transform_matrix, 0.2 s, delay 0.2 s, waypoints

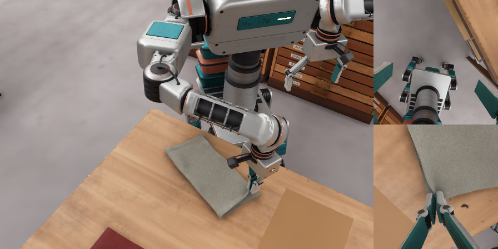R 670 -205 39, 0 0 -100, -95 -32 0, 2. L 472 28 231, 0 0 -100, 0 -100 0, 144. Camera 1222 -549 1009, -65 16 -74, 23 97 0
right matrix: 0.321 -0.947 -0.002 0.670 -0.947 -0.321 0.004 -0.205 -0.005 0.001 -1.000 0.039; gripper: 0.002
left matrix: 1.000 0.003 -0.001 0.472 0.003 -1.000 -0.001 0.028 -0.001 0.001 -1.000 0.231; gripper: 0.144

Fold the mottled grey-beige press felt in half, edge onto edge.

right matrix: 0.320 -0.948 -0.003 0.669 -0.948 -0.320 -0.001 -0.205 0.000 0.003 -1.000 0.036; gripper: 0.024
left matrix: 1.000 0.002 -0.001 0.472 0.002 -1.000 -0.001 0.028 -0.001 0.001 -1.000 0.231
